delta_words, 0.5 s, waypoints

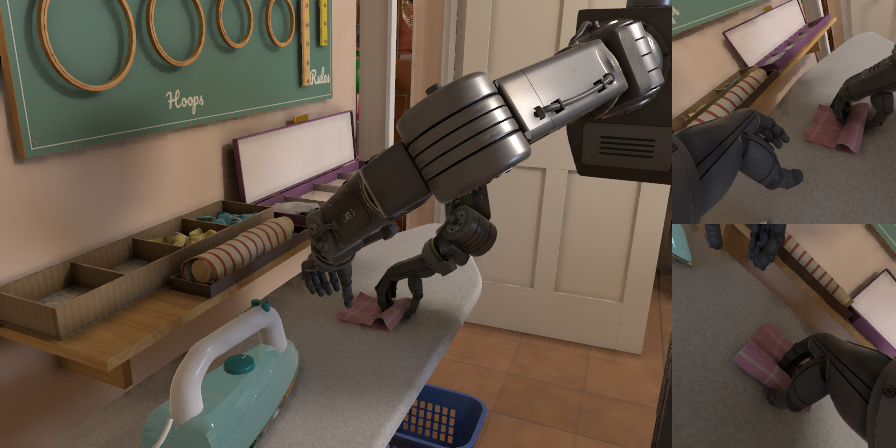R 110 472 968, -14 99 1, -88 -12 45, 32, tips 13 19 104, 18 62 105, 4 64 105, -11 61 103, -23 62 92. L 5 397 872, 19 96 19, 45 8 -89, 39, tips 12 -13 105, 18 -65 106, 3 -66 106, -11 -66 102, -23 -68 92. Base. Camera 1366, 0 30 95, 100 0 0

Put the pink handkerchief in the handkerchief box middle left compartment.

R left 6 down 1 away 3 tipnear 1 tipright 2 close 32t501521495i500486498m500490499r500492499l500493500 L left 1 open 1t500500500i500500500m500500500r500500500l500500500 B500500500
